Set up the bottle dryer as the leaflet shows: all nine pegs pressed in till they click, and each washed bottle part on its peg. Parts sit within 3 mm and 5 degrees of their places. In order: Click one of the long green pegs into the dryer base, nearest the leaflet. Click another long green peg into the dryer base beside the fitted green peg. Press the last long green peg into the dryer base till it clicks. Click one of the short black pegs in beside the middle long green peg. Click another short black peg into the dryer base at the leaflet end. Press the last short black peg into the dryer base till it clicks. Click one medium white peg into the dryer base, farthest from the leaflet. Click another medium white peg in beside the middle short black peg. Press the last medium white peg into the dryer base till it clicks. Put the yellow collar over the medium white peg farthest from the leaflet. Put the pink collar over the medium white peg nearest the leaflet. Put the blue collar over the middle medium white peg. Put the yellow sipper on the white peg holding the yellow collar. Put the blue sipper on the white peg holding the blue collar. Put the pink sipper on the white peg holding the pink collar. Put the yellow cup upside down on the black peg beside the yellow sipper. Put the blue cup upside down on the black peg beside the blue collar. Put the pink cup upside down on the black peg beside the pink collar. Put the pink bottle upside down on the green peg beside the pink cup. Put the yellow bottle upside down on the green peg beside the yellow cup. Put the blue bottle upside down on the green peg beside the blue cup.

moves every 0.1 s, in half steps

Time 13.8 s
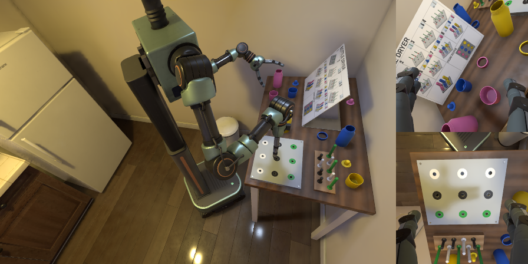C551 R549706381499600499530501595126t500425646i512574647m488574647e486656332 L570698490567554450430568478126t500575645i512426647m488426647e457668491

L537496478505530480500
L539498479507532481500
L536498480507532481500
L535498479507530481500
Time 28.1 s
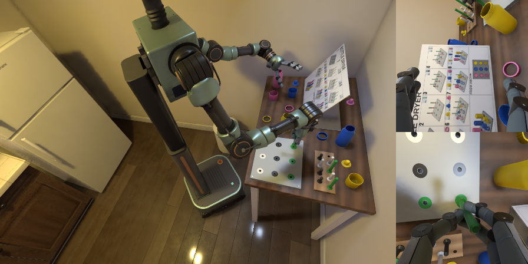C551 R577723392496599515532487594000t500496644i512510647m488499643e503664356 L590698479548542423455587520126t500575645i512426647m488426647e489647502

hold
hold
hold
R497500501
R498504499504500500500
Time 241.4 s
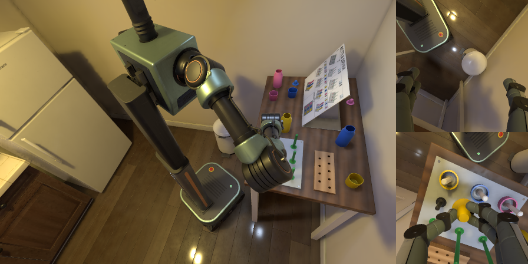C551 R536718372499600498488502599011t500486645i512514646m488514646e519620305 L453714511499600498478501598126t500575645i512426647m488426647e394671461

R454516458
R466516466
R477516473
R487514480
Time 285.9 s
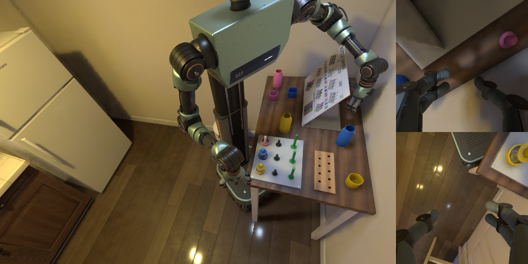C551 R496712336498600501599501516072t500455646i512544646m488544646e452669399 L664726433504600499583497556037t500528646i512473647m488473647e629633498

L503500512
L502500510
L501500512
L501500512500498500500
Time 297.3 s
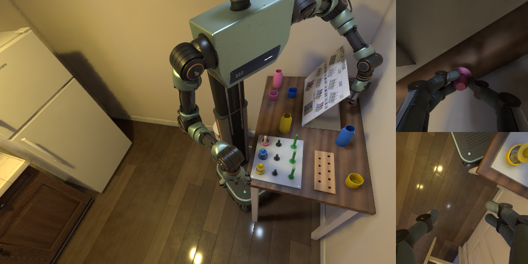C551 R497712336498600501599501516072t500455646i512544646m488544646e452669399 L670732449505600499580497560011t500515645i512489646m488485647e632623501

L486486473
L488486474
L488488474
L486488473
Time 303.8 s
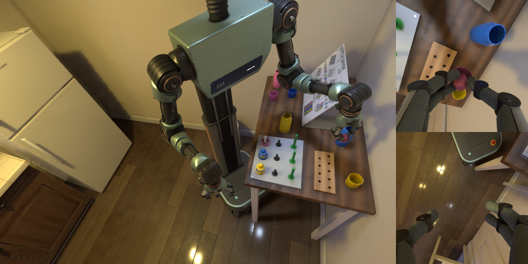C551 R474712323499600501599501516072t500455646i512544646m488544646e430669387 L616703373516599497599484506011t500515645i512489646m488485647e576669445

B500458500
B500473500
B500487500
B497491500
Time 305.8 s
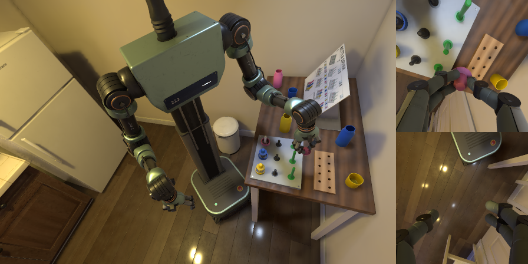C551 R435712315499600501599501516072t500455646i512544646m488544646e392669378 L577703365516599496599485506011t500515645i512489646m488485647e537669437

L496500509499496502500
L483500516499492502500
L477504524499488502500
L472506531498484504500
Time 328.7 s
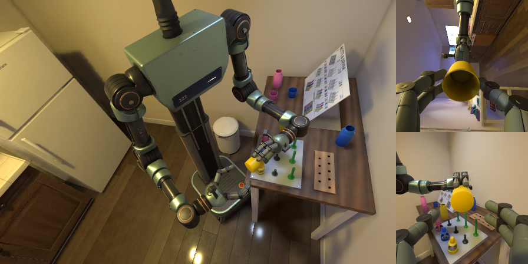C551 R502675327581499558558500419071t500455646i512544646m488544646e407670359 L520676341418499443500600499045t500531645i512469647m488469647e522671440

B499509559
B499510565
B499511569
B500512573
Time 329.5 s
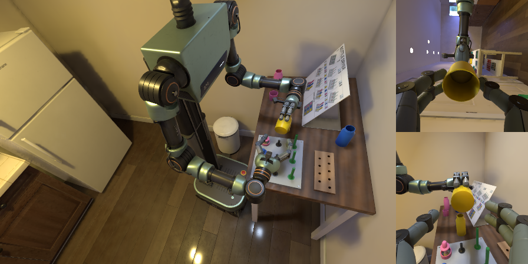C551 R543675362550499587587500450071t500455646i512544646m488544646e444670351 L555676382449499414500600499045t500531645i512469647m488469647e515671473

B499513582
B499512578
B499512576
B499512572
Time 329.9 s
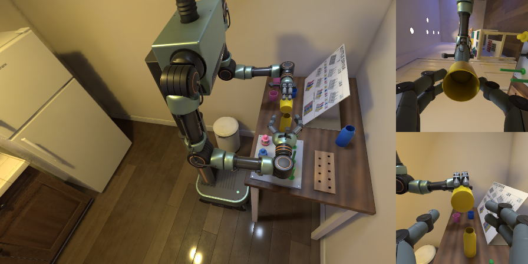C551 R560675391525499597597500475071t500455646i512544646m488544646e465670354 L565676414474499403500600499045t500531645i512469647m488469647e504671489

B500511568
B500510563
B500509557
B499508550
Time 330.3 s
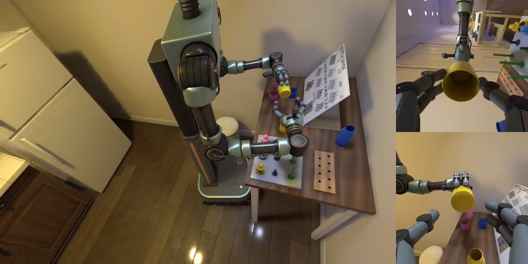C551 R567675414506499600600500494071t500455646i512544646m488544646e481670360 L568676437492499400501600499045t500531645i512469647m488469647e494671500

B499506542
B500505534
B500504525
B500503516
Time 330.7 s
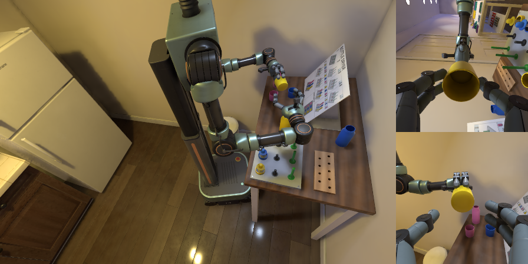C551 R569675425497499600600500503071t500455646i512544646m488544646e490670364 L567676449502499400501600499045t500531645i512469647m488469647e487671505

B500501508
hold
hold
hold
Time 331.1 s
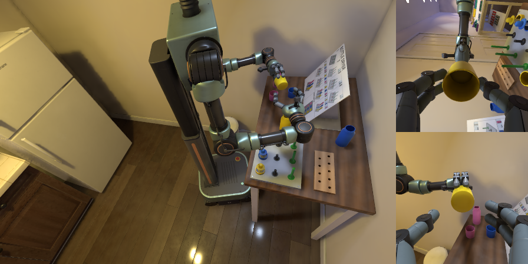C551 R569675426496499600600500504071t500455646i512544646m488544646e491670365 L567676449503499400501600499045t500531645i512469647m488469647e486671505

hold
hold
R498498508
R498498514
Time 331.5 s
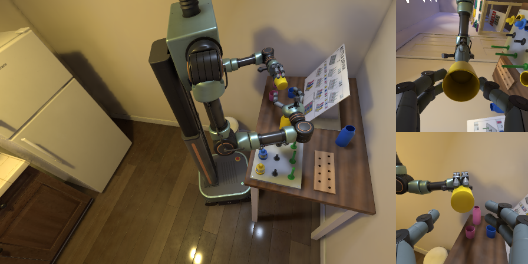C551 R569675427496499600600500504071t500455646i512544646m488544646e491670365 L567676449502499400501600499045t500531645i512469647m488469647e486671505

R497498521500498500500
R495500529
R496500536500498500500
R495498542
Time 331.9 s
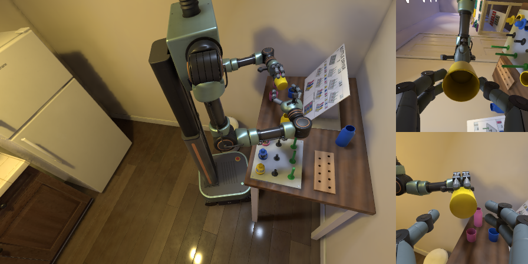C551 R569675434495499600600500505071t500455646i512544646m488544646e491671371 L567676449502499400501600499045t500531645i512469647m488469647e486671505

R497498539
R498498532
R498496523
R497496516
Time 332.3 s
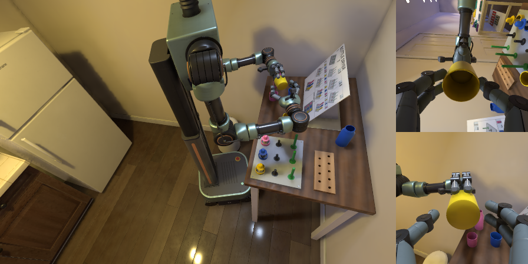C551 R568675440495499600600500505071t500455646i512544646m488544646e491671378 L567676450502499400501600499045t500531645i512469647m488469647e486671505

R497498507
hold
hold
Rt500505500i500495500m500495500
hold
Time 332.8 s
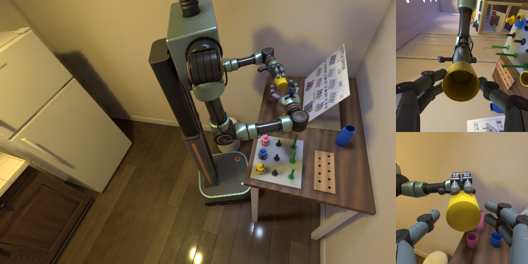C551 R568675441495499600600500505067t500458646i512541646m488542646e491671379 L567676449502499400501600499045t500531645i512469647m488469647e486671505

Rt500505500i500495500m500495500
Rt500505500i500495500m500495500
Rt500505500i500495500m500495500
Rt500505500i500495500m500495500
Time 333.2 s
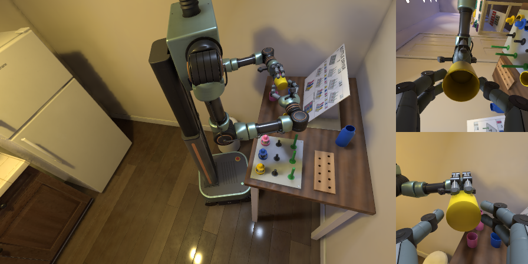C551 R568675441495499600600500505055t500464646i512536646m488536646e491671379 L567676449502499400501600499045t500531645i512469647m488469647e486671505

Rt500505500i500495500m500495500
Rt500505500i500495500m500495500
Rt500505500i500495500m500495500
Rt500505500i500501500m500495500
Rt500501500i500499500m500499500
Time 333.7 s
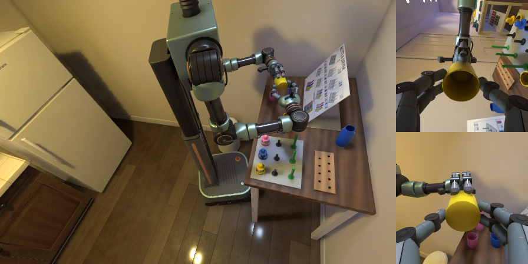C551 R568675441495499600600500505046t500469646i512533647m488531647e491671379 L567676449502499400501600499045t500531645i512469646m488469647e486671505

Rt500506498i500495499m500496499
R497498501t500511497i500490498m500492498
Rt500514496i500489498m500490498
Ri500489498m500490498
Ri500488498m500489498
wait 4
Lt500493499i500506499m500506499
Lt500501500i500501500m500501500
Lt500501500i500498500m500498500
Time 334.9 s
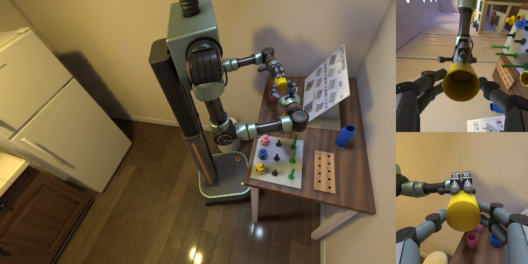C551 R568675441495499600600500505043t500470645i512531646m488530646e491671379 L567676449502499400501600499046t500532646i512469647m488469647e486671505

Lt500502500i500497500m500497500
Lt500503500i500496500m500496500
Lt500508500i500492500m500493500
Lt500510500i500490500m500491500
hold
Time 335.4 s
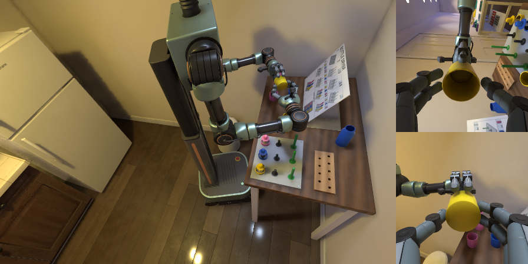C551 R568675441495499600600500505043t500470645i512531646m488530646e491671379 L567676449502499400501600499062t500540646i512461647m488461647e486671505

hold
hold
hold
hold
R498498486 L497498512
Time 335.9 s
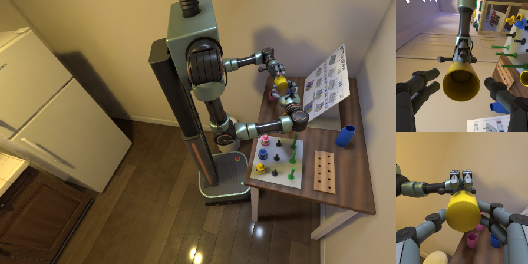C551 R568675441495499600600500505043t500470645i512531646m488530646e491671379 L567676450502499400501600499070t500544646i512457647m488457647e486671505

R500500473 L498500523
R496508467495500497500 L504510524504500500500
R490514466489498495500 L511520519511500501500
R483522463479498492500 L516532512521500502500
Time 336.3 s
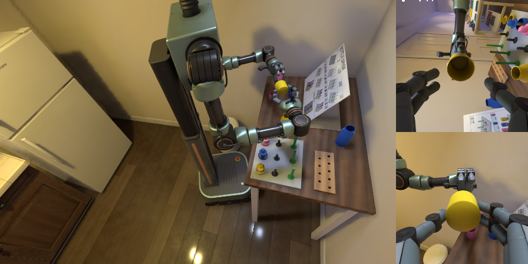C551 R567677433494505600600498506043t500470645i512531646m488530646e490671372 L569680454502505400500600505070t500544646i512457647m488457647e487671509

R480530464471496491500 L522542506529500501500
R477534460467496491500 L528546502534498499500
R476534457467496491500 L530546503533498500500
R473534454468494489500 L528546507533500500500
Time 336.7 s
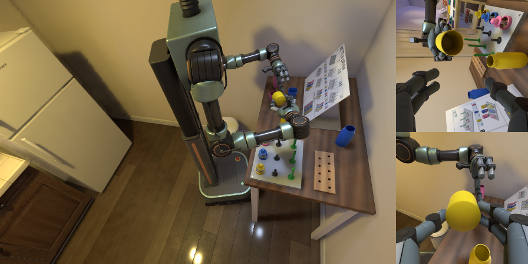C551 R562686425492530595599493510043t500470645i512531646m488530646e487670364 L576691456503528404500596528070t500544646i512457647m488457647e493670508

R474534452466494488500 L529546509533500500500
R475532450465494490500 L527544513533498500500
R478530449467492491500 L525542517535498501500
R477530447467490491500 L523542522534500503500
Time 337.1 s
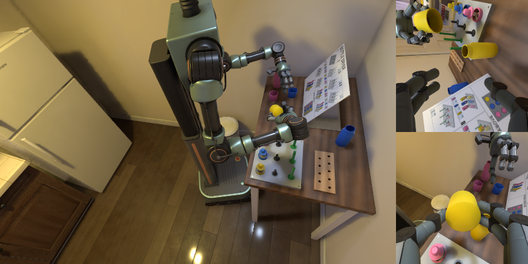C551 R558694413491553584598489518043t500470645i512531646m488530646e483667355 L582701459503551414499586551070t500544646i512457647m488457647e499669506

R477532447467490491500 L524540525532500502500
R479530443468490489500 L525538527533500500500
R481526442469492490500 L524534529533500500500
R480524437467490491500 L526530533535500501500
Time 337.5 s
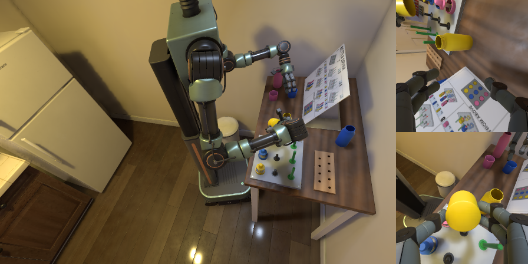C551 R554700402490570570595487527043t500470645i512531646m488530646e480664347 L587710465502568427498573568070t500544646i512457647m488457647e506668504

R480522437467488491500 L525526532534500503500
R481522438467488491500 L525522535532500502500
R482520436467488491500 L526522539533500500500
R484516437469488491500 L522520537533500500500
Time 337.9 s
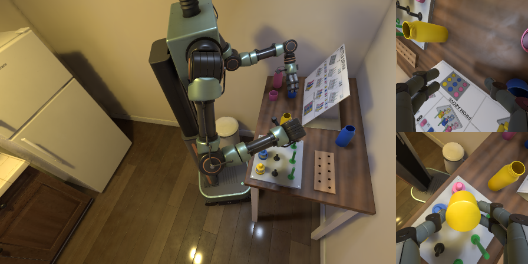C551 R550707386491588547591488540043t500470645i512531646m488530646e477660340 L594717474501586448497552586070t500544646i512457647m488457647e512666501

R485516435469488491500 L520516536533500500500
R487514436469488491500 L521512539533500500500
R488512437467486491500 L519510543534500503500
R489508439467486491500 L521504544533500500500
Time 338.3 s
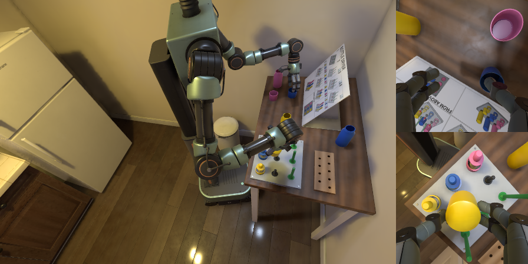C551 R547710371493597524586493550043t500470645i512531646m488530646e474655334 L598720483499596471497529596070t500544646i512457647m488457647e518663498

R491506440468486493500 L523500544533500500500
R491508445468484493500 L521500544533500500500
R494516453470486492500 L518500540533500500500
R494532471483492494500 L511510532524500501500
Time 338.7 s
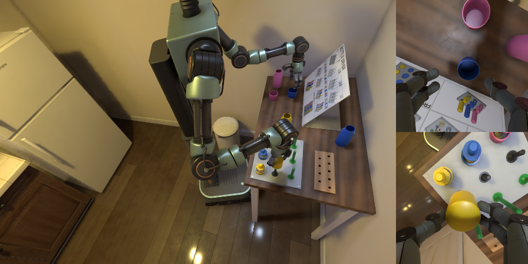C551 R546714359497600502580501560043t500470645i512531646m488530646e471654333 L603721493499600494497506600070t500544646i512457647m488457647e523660496

R494544486 L508518524515500501500
R495542496 L505524513
R498532499 L500522504
R498516499 L496514503
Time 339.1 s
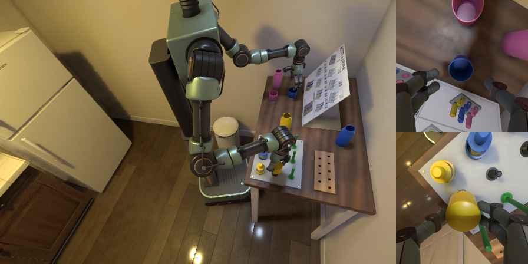C551 R546723358498600501580501560043t500470645i512531646m488530646e469657338 L604725495498600499497501600070t500544646i512457647m488457647e526659495

R497504501
hold
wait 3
R499496502
L498498504
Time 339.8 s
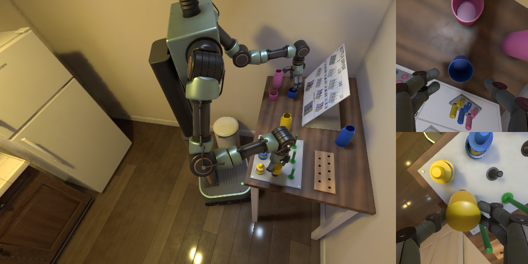C551 R546723358498600501580501560043t500470645i512531646m488530646e469657338 L604726495498600499497501600070t500544646i512457647m488457647e525659496

hold
hold
hold
R496500503
R496504503
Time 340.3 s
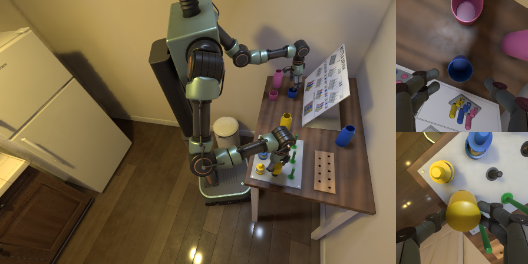C551 R546723358498600501580501560043t500470645i512531646m488530646e469657339 L604726496498600499497501600070t500544646i512457647m488457647e525659496

R496508505
R496508505
R496508503
R496508500
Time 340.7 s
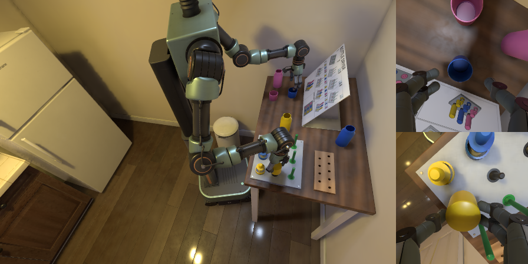C551 R545725358498600501580501560043t500470645i512531646m488530646e468658340 L604726496498600499497501600070t500544646i512457647m488457647e525659496

R497508501
R497508501
R499508502
R496508503
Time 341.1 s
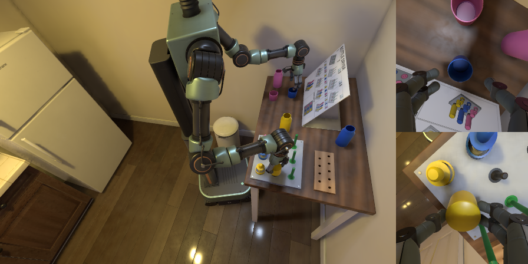C551 R545727358498600501580501560043t500470645i512531646m488530646e468659342 L604726496498600499497501600070t500544646i512457647m488457647e525659496

R496508503
R497508501
R500508500
R500508500
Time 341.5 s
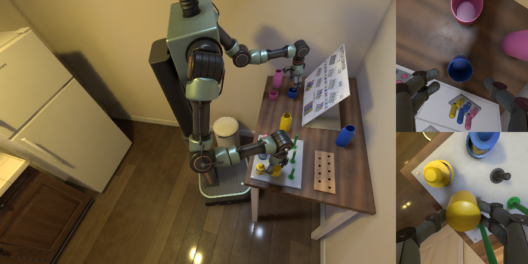C551 R545730358498600501580501560043t500470645i512531646m488530646e468660343 L604726496498600499497501600070t500544646i512457647m488457647e525659496

R500508500
R499508502
R499508502
R499508502
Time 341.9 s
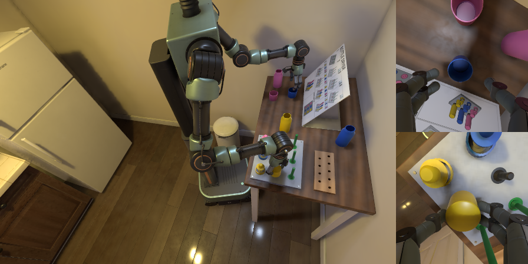C551 R545732358498600501580501560043t500470645i512531646m488530646e468660345 L604726496498600499497501600070t500544646i512457647m488457647e525659496

R497508501
R497508501
R497506501
hold
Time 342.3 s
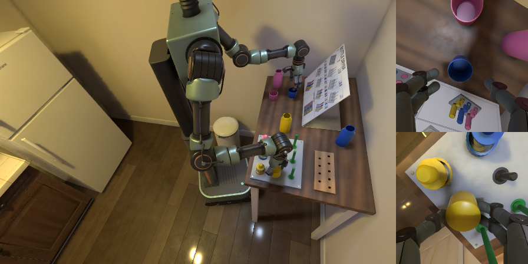C551 R545734358498600501580501560043t500470645i512531646m488530646e468661346 L604726496498600499497501600070t500544646i512457647m488457647e525659496

R499498502
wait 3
R497500501
R496502500
hold
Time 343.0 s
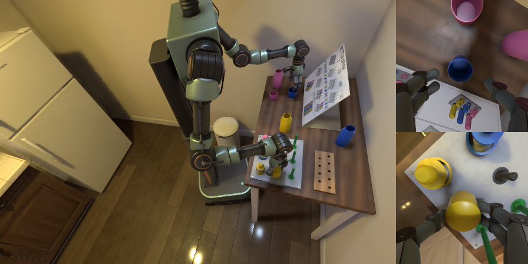C551 R545734358498600501580501560043t500470645i512531646m488530646e468661346 L604726496498600499497501600070t500544646i512457647m488457647e525659496

R497502501
R500502500
R500502500
hold
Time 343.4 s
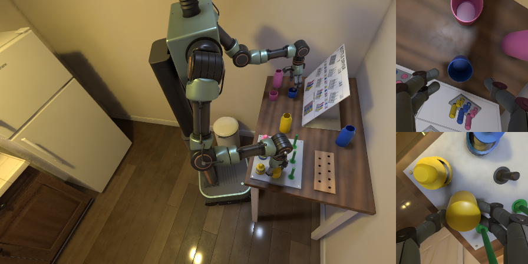C551 R545735358498600501580501560043t500470645i512531646m488530646e468661346 L604726496498600499497501600070t500544646i512457647m488457647e525659496

R497502501
hold
R497502501
hold
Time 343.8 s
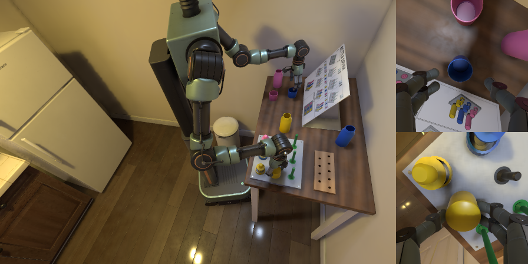C551 R545736358498600501580501560043t500470645i512531646m488530646e468662347 L604726496498600499497501600070t500544646i512457647m488457647e525659496

R497498501
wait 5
Rt500511498i500489498m500491498
Rt500505499i500495499m500496499
Rt500499500i500501500m500501500
Rt500498500i500502500m500502500
Rt500497500i500503500m500503500
Rt500496500i500504500m500504500
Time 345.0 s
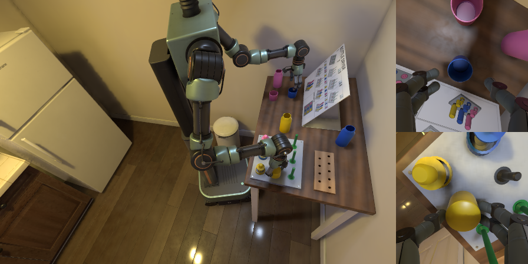C551 R545736358498600501580501560048t500468645i512533646m488532646e468662347 L604726496498600499497501600070t500544646i512457647m488457647e525659496

Rt500490500i500509500m500509500
Rt500489500i500509500m500510500
Rt500492500
hold
